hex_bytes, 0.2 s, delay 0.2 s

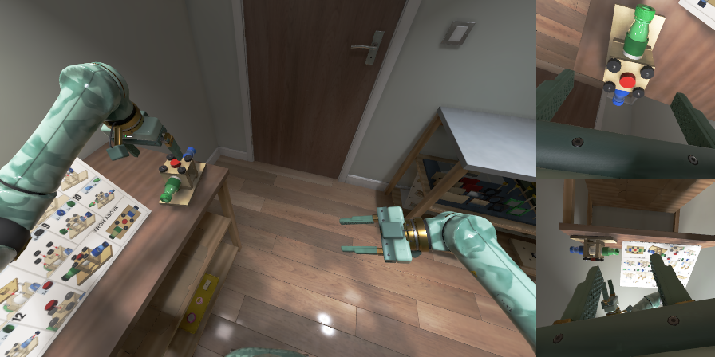R 187 450 224, -87 45 21, -10 26 -96, 54. L -296 357 411, 0 96 28, -100 -3 9, 110. Base. Head 3 48. Camera 1333, 0 74 67, 100 0 0

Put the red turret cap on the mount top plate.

80080080080080080082F8058047F9800800800000800800800800800
